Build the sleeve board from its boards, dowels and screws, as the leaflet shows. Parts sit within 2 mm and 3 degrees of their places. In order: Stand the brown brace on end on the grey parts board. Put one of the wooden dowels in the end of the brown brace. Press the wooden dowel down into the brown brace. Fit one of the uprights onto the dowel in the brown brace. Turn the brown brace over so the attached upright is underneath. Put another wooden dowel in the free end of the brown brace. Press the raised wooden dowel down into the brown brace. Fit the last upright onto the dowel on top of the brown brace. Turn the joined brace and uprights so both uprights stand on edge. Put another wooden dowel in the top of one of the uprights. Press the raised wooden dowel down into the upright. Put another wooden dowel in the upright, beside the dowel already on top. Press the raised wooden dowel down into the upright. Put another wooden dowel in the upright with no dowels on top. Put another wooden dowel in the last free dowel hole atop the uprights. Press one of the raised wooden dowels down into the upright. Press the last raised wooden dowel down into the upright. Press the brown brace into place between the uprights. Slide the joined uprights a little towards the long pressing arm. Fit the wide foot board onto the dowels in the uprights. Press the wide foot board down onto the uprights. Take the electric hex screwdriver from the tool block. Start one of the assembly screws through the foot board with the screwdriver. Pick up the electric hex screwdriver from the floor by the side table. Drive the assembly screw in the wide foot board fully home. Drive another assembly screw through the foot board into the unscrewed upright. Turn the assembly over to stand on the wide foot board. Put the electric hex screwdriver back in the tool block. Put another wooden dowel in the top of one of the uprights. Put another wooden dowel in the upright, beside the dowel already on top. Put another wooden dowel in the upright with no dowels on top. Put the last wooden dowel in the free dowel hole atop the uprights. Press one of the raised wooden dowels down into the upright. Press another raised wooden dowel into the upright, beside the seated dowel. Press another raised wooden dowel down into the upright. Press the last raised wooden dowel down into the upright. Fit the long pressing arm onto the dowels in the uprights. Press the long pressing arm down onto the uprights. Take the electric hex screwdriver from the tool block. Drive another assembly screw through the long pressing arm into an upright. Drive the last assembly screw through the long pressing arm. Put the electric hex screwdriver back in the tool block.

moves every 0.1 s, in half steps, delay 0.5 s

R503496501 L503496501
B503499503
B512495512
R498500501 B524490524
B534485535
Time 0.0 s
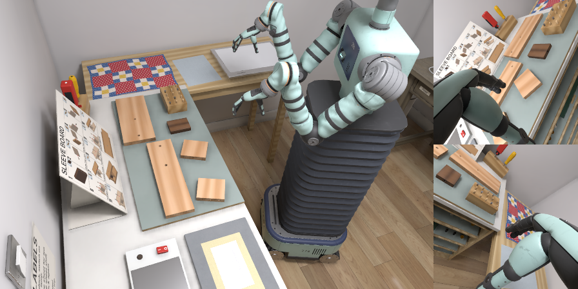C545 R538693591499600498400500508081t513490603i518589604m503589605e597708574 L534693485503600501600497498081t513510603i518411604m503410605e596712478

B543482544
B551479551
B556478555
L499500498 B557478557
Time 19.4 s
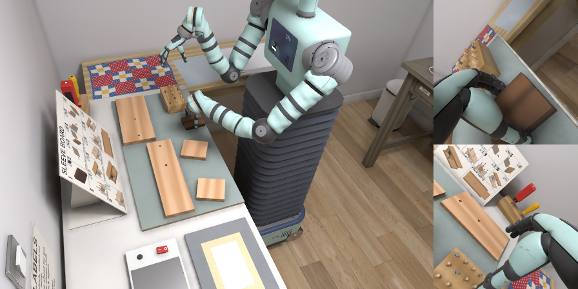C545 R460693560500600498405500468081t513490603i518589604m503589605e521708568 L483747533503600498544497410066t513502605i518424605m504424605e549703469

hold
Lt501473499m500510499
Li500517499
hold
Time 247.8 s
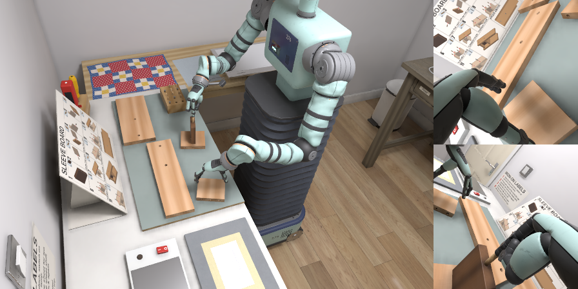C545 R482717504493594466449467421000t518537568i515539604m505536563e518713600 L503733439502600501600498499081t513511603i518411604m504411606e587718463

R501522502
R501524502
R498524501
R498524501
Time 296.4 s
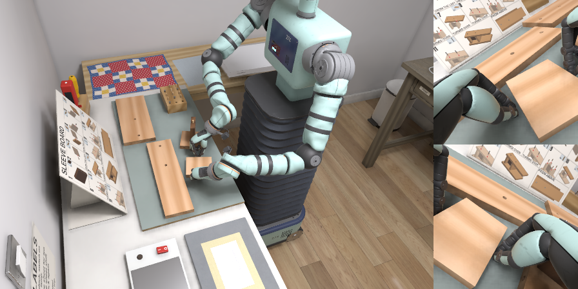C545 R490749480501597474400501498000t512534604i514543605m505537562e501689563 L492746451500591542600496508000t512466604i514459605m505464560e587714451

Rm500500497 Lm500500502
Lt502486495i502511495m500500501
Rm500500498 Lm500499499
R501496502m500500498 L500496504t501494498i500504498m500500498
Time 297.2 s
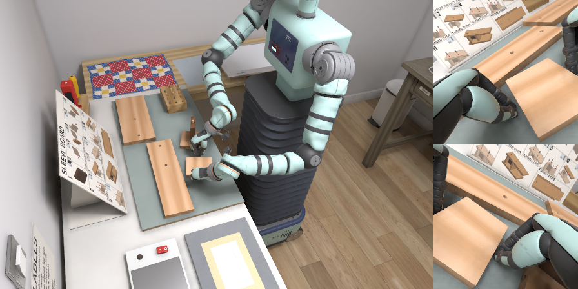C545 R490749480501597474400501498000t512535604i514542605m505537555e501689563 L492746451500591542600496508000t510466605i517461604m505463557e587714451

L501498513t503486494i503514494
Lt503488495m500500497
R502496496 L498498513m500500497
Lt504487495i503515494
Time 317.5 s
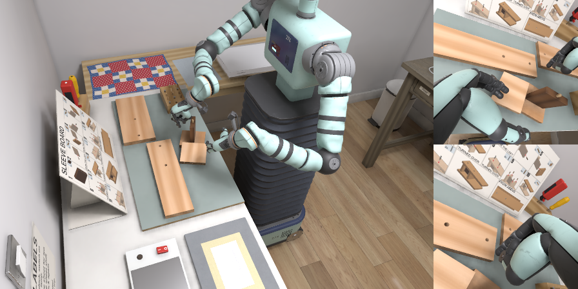C545 R472719489501600495401501513000t517537567i514541605m505536562e495681561 L506713468481536592565435539061t513498604i517424606m503424605e604709442

R501522495 L530522499521478485500
R500522496 L530526503521478485500
R498524497500500500500 L529528506521476488500e539510539
R499524498501500502500 L530530508521476488500
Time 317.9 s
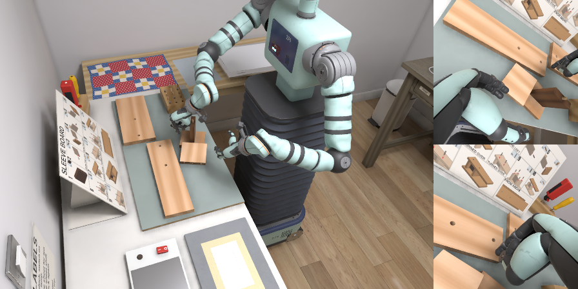C545 R472724487500600496401500513000t517537567i514541605m505536562e497681558 L513716465467523592551423538061t513498604i517424606m503424605e614710446

R499522498 L531530510520478486500
R502522499500500500500 L530530508520478486500
R502524499 L529530506520476486500
R500526500e505498493 L528530509521476485500e529502546
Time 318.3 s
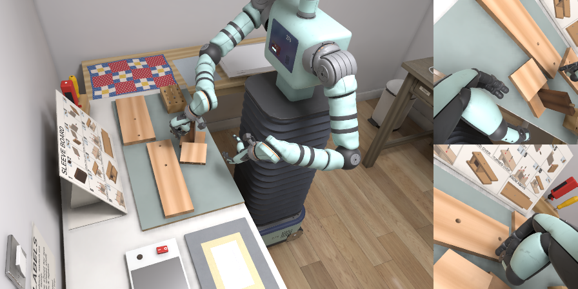C545 R471731485500600497401500513000t517537567i514541605m505536562e499681556 L520722464451511586534411531061t513498604i517424606m503424605e623712453

R499526503 L527530510522478487500
R500524504e499492494 L523534512521478488500
R502524503 L512542516520476486500
R500520504e502494492 L501548518518478487500
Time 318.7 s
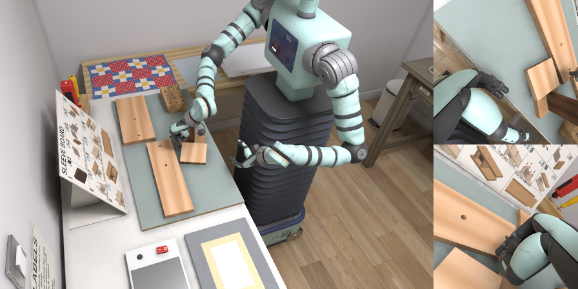C545 R471736484499600498401500513000t517537567i514541605m505536562e501682554 L526729465438504579521405522061t513498604i517424606m503424605e631712461

R501516502 L491548519515482489500
R501514502e504494491 L487544521511486491500
R504510502 L489530516507492496500
R502502503 L493516511503496498500
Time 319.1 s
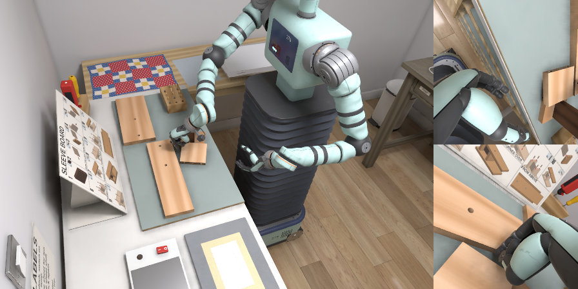C545 R471743484499600498401499513000t517537567i514541605m505536562e502681552 L531737466425499566509401508061t513498604i517424606m503424605e636713471

R501500502 L497506506
Re498494497
L501496502499500498500
hold
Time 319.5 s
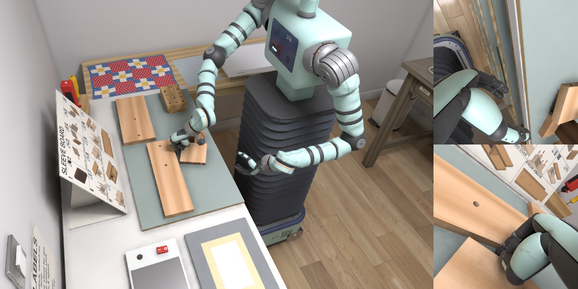C545 R471747484499600498401499513000t517537567i514541605m505536562e503680551 L529748470417498556501400497061t513498604i517424606m503424605e633715478

hold
R504496502
R506496503e498492497
R510496501
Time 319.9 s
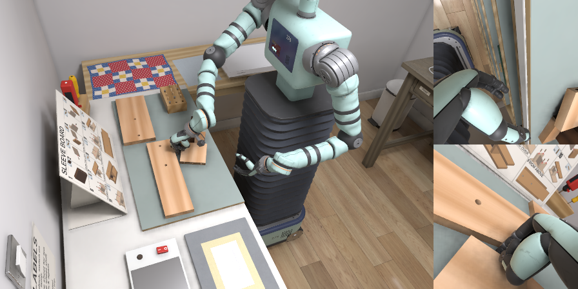C545 R471748484499600498401500513000t517537567i514541605m505536562e502679551 L529750471417498555500400496061t513498604i517424606m503424605e632716478

R514496501
R519498501e500496496
R522498499
R524498497
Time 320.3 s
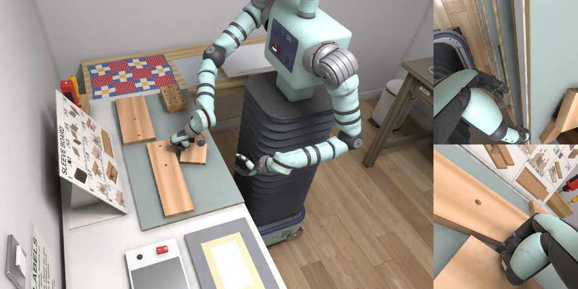C545 R471748484499600498401500513000t517537567i514541605m505536562e502679550 L529750471417498555500400496061t513498604i517424606m503424605e632716478

R525498499
R524498497
R526498496
R526498496
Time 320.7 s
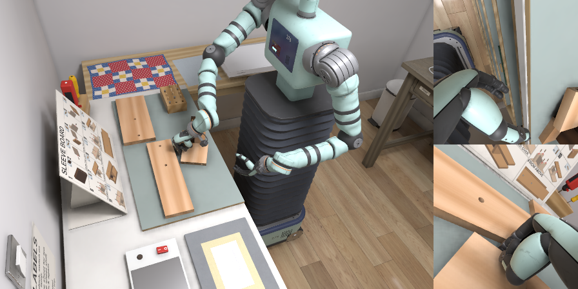C545 R475748483499600498401499513000t517537567i514541605m505536562e502678550 L528750471417498555500400496061t513498604i517424606m503424605e632716478

R523498496i500498499
R522498499
R524498497i500499500
R524498497i500501500
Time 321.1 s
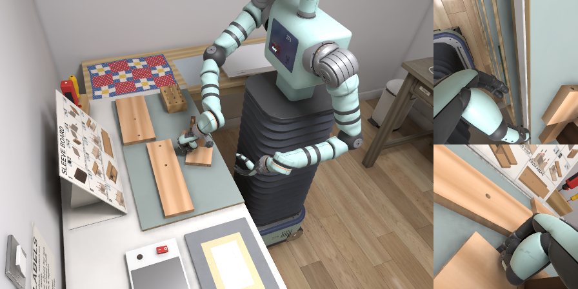C545 R480748482499600498401500513000t517537567i514542605m505536562e503679549 L529750471417498555500400496061t513498604i517424606m503424605e632716478

R522498499
R521498500i501496499
R516498500i500499499
R510496501
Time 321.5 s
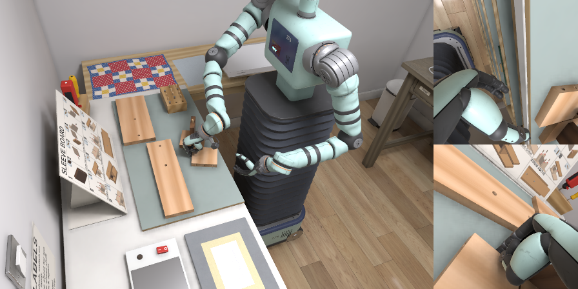C545 R485748481499600498401500513000t517537567i514541604m505536562e505680548 L529750471417498555500400496061t513498604i517424606m503424605e632716478

R505496501i500499500
R504498502i500502501
Ri500499500
hold
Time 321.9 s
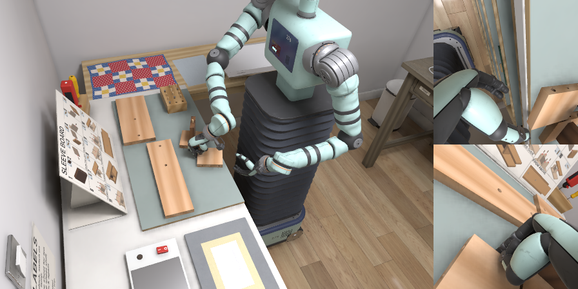C545 R489748480499600498401500513000t517537567i515539604m505536562e507681547 L529750471417498555500400496061t513498604i517424606m503424605e632716478

Ri500499500
Ri500498499
R504496502i500499500 L499498503500498500500
L498498504
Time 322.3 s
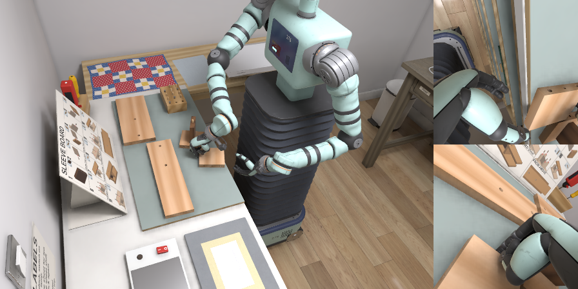C545 R490748480499600498401500513000t517537567i515541605m505536562e507681547 L529750471417498555500400496061t513498604i517424606m503424605e632716478

R506496503 L497498506500498500500
R511496503 L494498510
R514496501i500502501 L490498515500496500500
R517496502 L488498519500494500500
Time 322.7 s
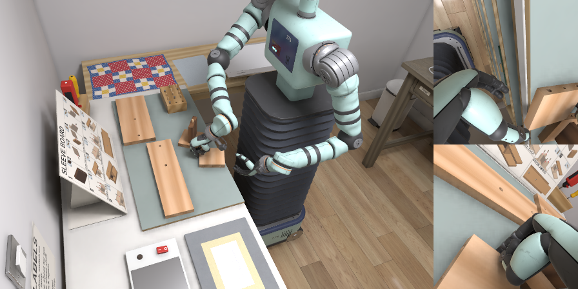C545 R490748480499600498401500513000t517537567i515539604m505536562e507681547 L528750471416498555500400496061t513498604i517424606m503424605e632716479

R517496502 L488498519500494500500
R517498502 L487496517500494500500
R517498502 L489496516500494500500e498502504
R517498502i500498499 L489498516500494500500e501500497
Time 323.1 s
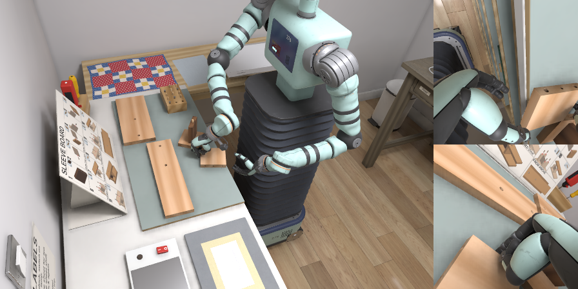C545 R492748480499600498401500513000t517537567i515539604m505536562e507681547 L527750472415498553500400496061t513498604i517424606m503424605e631717481

R514498501 L490498515
R513496502 L494496513498498501500e500500496
R508496502i500499500 L496496509e505498488
R504496502i500498500 L499498505500498500500e504498486
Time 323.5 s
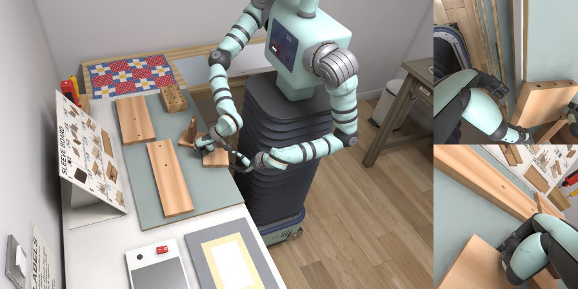C545 R496748480499600498401500513000t517537567i515542605m505536562e508682547 L524750476413498549500400496061t513498604i517424606m503424605e630717484

Ri500497499
Ri500498499
hold
Ri500498500
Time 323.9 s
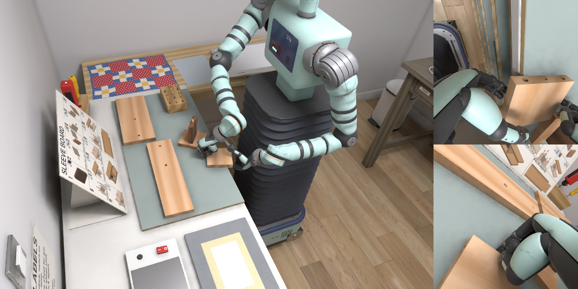C545 R498748480499600498401500513000t517537567i514541604m505536562e509683547 L522750478412498547501400496061t513498604i517424606m503424605e630717482

Ri500499500 Lt500498500i500499500m500501500
R501494502 Lt500494500i500503500m500505500
R499488503i500501500 L499496503
R495476503i500502501e487486501 Lt500494500m500505500
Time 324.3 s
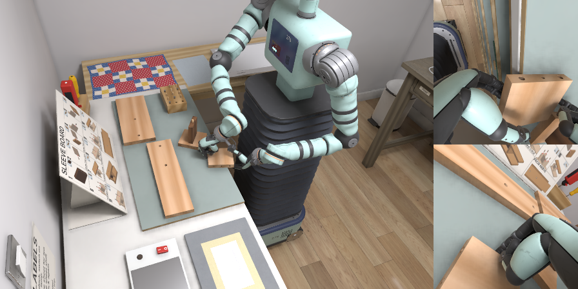C545 R499748480499600498401500513000t517537567i515539604m505536562e509683547 L522750478411498546501400496061t513498604i517424606m503424605e630717482

R490466503498498501500e478474501 L502496503t500495500i500503500m500505500
R487456505499494503500i500501501e468462505 Lt500495500i500504500m500505500
R486444508499492505500i500501500 Lt500495500m500505500
R485436511497490506500 Li500504500m500505500
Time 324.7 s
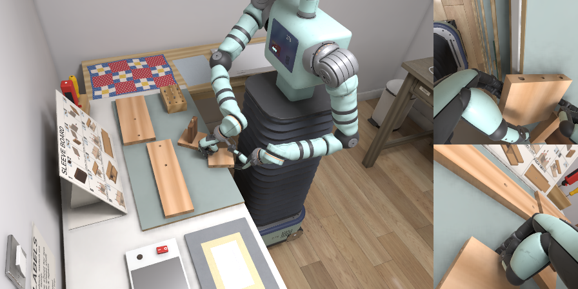C545 R499748480499600498401500513000t517537567i515538604m505536562e509683547 L522750478411498546500400496057t513495604i517425606m503426605e630717482

R486432515497488506500 Lt500496500i500504500m500505500
R486432515498486508500 Lt500497500i500504500m500505500
R485430514498486508500 Lt500496500i500505500m500505500
R486432515497488506500 Li500505500m500505500
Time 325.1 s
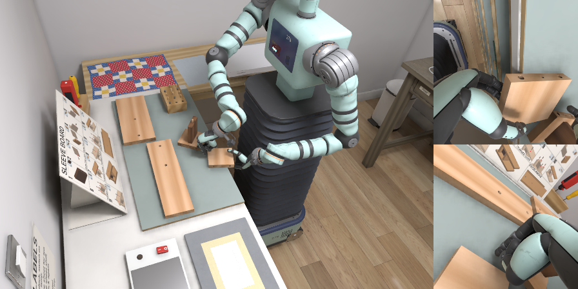C545 R496740480498600497401498510000t517537567i515539604m505536562e502676548 L522750478411498546501400496046t513489604i517429606m504432605e630717482

R484436521495486507500 Lt500497500i500506500m500505500
R481450534496484509500 Lt500497500i500506500m500505500
R478468553496486509500 Lt500496500i500506500m500505500
R476482563496486509500 Li500506500m500505500
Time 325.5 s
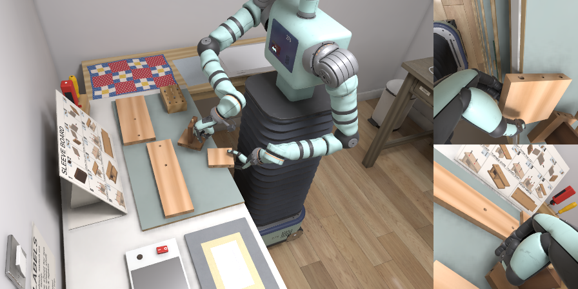C545 R492725483492600494400492500000t517537567i515540604m505536562e494669554 L522750478411498546501400496037t513485604i517433606m504438605e630717482

R477494567496486509500 Lt500496500i500506500m500505500
R479500568498486508500 L501496502t500496500i500506500m500500499
R480500569498486508500 L500492500t500496500i500507499
R479498568496486509500 L500486500t500496500i500507500m500498500
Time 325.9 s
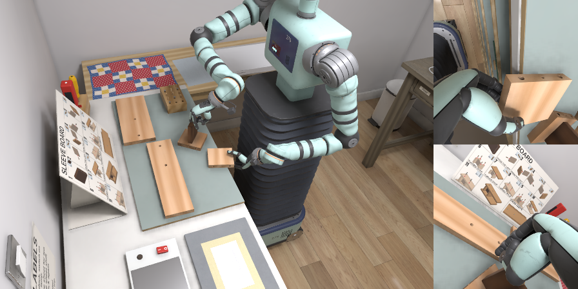C545 R487713488487599489402486490000t517537567i515540604m505536562e486664564 L522750478411498546501400496027t513481604i517440606m504444605e630717482

R479500568496486509500 L501480502t500496500i500502499
R478498566497486506500e493480583 L502474503t500493498i500506498m500502500
R477498564497488506500 L503468501t501481493i500514494m500507497
R480498556497488506500 L503468501t503471487i499521491m500510496
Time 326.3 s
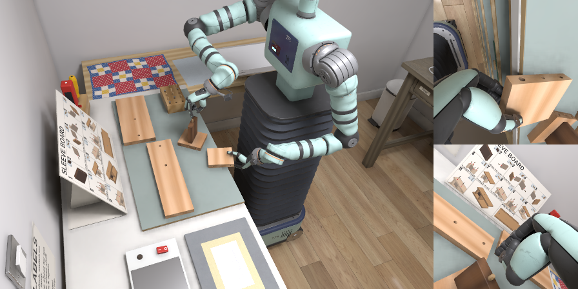C545 R481712505481597484405478478000t517537567i515540604m505536562e480663582 L521750478411498546500400496017t513477604i517447606m504446605e630717481

R485498546497490506500 L501472502t503471487i499523490m500509496
R491496533499494505500e503484540 L501478502t503472487i497523489m500510496
R494498522499496503500 L500486500
R497498511 L500490500m501510496
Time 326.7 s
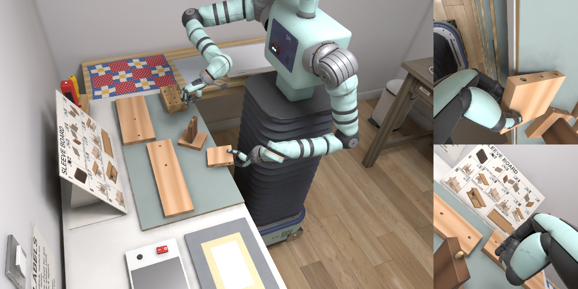C545 R475712519477595478410471469000t517537567i515540604m505536562e478660601 L522745478411498546500400496014t513474604i518448606m504447605e631717480

hold
hold
hold
hold
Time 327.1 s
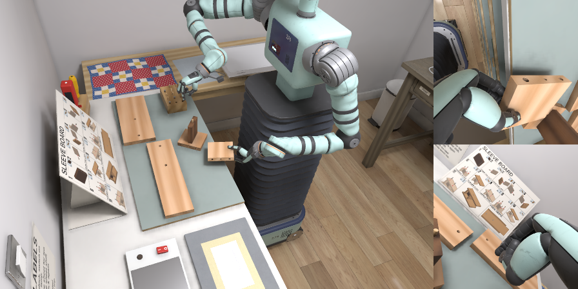C545 R472712526475594476413467464000t517537567i515540604m505536562e479657611 L521741478411498546500400496012t513473604i518449606m503448605e631717479

hold
R502496499 L502498499
hold
hold
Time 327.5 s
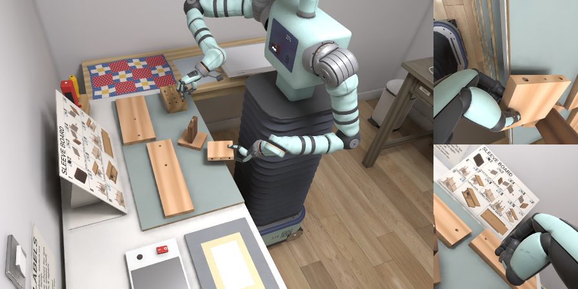C545 R472712527475594475413467464000t517537567i515540604m505536562e479657612 L521740478411498546500400496012t513473604i519449606m504448605e631717479

L503496501
L503492501
L501486502501502502500
L499478505501504502500
L494470506501506502500
L492458507501508502500
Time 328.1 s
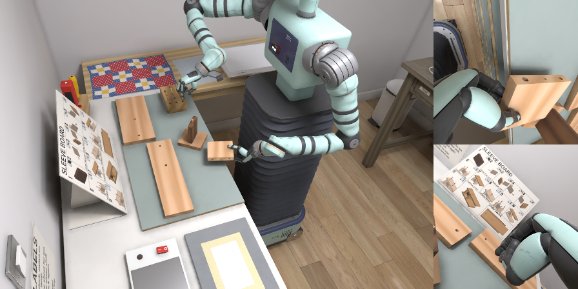C545 R472712527475594475413467464000t517537567i515540604m505536562e479657611 L521740478411498546500400496012t513473604i519449606m504448605e631717479

L491450508501512502500
L489446509501512502500t504472487i498523489
L489448509502512503500
L484450512502512503500e467502468
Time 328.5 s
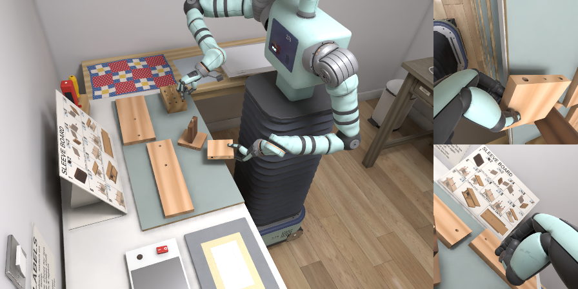C545 R472712527475594475413467464000t517537567i515540604m505536562e479657611 L521736479413497549501400495012t513473604i519449606m504448605e630717477

L477452516502512503500
L469464523502512503500
L462476529502512503500
L456484532502512503500
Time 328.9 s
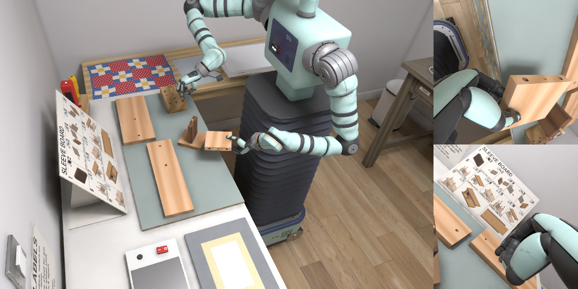C545 R472712527475594475413467464000t517537567i515540604m505536562e479657611 L518725481417496556502400494012t514473604i518449606m504448605e626717468

L456492532501512502500
L458496531501510502500e445508505
L460496530501508502500
L461498532499510503500
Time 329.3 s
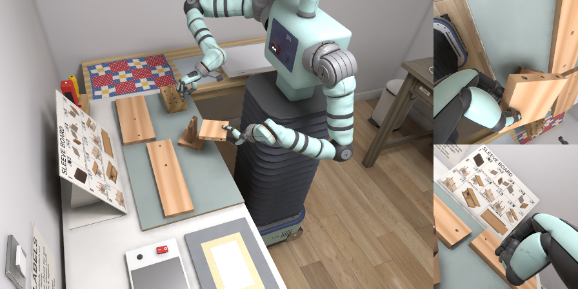C545 R472712527475594475413467464000t517537567i515540604m505536562e479657611 L511718486423493563503400493012t514473604i517449605m504449605e615718462

L463500531499510503500
L470502527501506502500
L479502519501504502500
L490506511
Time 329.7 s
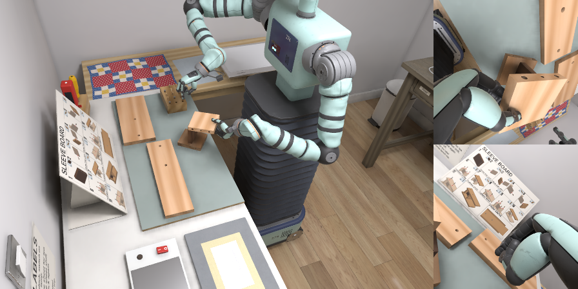C545 R472712527475594475413467464000t517537567i515540604m505536562e479657611 L500717493428491569503400491012t514473604i517449605m504449605e602719462

L499508503
hold
hold
hold
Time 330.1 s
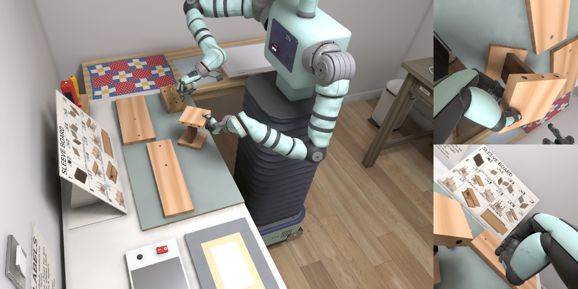C545 R472712527475594475413467464000t517537567i515540604m505536562e479657611 L493718499433490573504401491012t514473604i517449605m504449605e594720463

L501498502497498506500
L502500503493496511500
L504500502491494512500e512508525
L503500501492494510500
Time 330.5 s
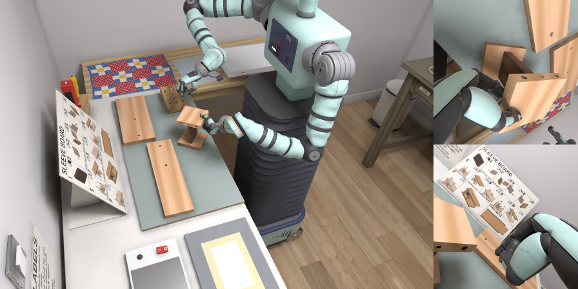C545 R472712527475594475413467464000t517537567i515540604m505536562e479657611 L493720499433490573504401491012t514473604i517449605m504449605e594720464

L501502502t502471486m500508497
L500502500
L500502500
L502504499
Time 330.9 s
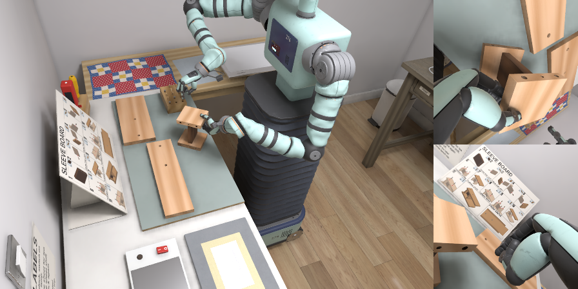C545 R472712527475594475413467464000t517537567i515540604m505536562e479657611 L492720499432489573510401494012t514473604i517449605m504449605e596721467

L503502501
L503500501
L501500502
hold
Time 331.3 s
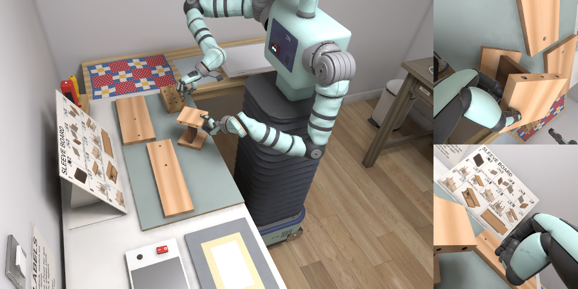C545 R472712527475594475413467464000t517537567i515540604m505536562e479657611 L492721499431489571513401497012t514473604i517449606m503449605e597721469

hold
hold
Lt501472486m501508496
hold
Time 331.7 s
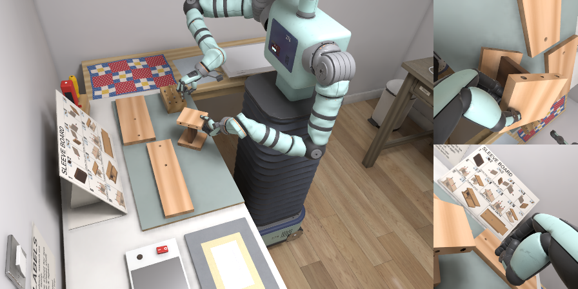C545 R472712527475594475413467464000t517537567i515540604m505536562e479657611 L492722499431489571513401497012t514473604i517449605m503449605e597721469

hold
hold
L503496501
hold
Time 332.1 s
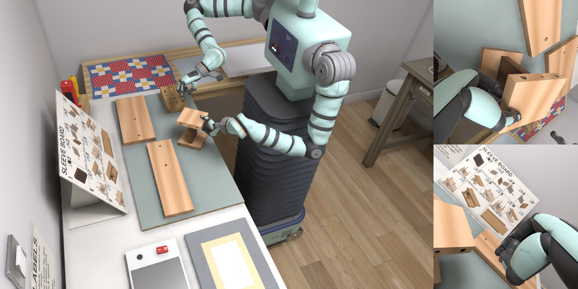C545 R472712527475594475413467464000t517537567i515540604m505536562e479657611 L492722499431489571513401497012t514473604i517449605m503449605e597721469

hold
hold
R505498497
R507498491
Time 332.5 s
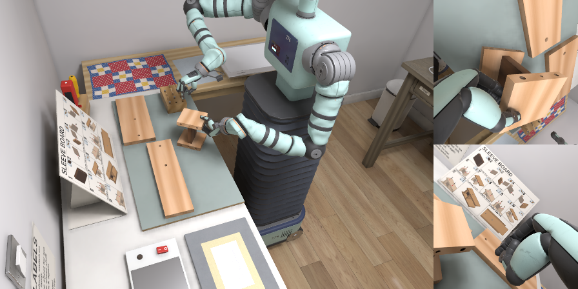C545 R472712527475594475413467464000t517537567i515540604m505536562e479657611 L492722499431489571512401497012t513473604i517449605m504449605e597721469

R510498482
R517498474
R522498466
R525498460e498512453
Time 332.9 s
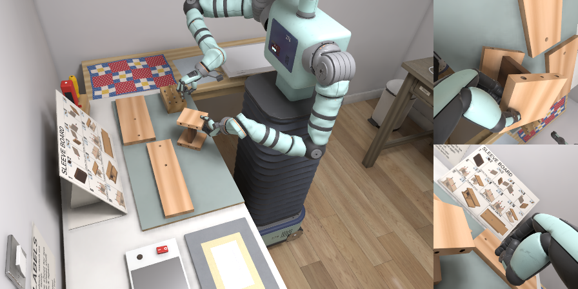C545 R472712526475594475413467464000t517537567i515540604m505536562e479657611 L492722499431489571512401497012t513473604i517449605m504449605e597721469

R525498455
R527498454
R525498455
R524498458e504512451
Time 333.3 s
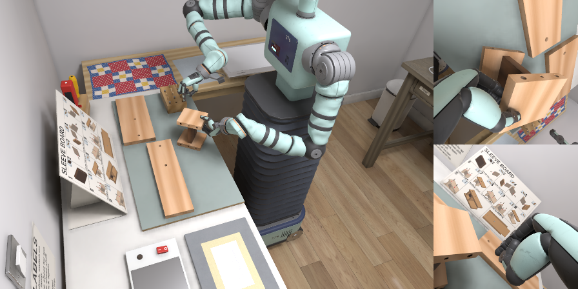C545 R474713522475594476413467464000t517537567i515540604m505536562e479660605 L492722499431490571512401497012t513473604i517449605m504449605e597721469

R518506468
R514512480
R508510490
R504508500
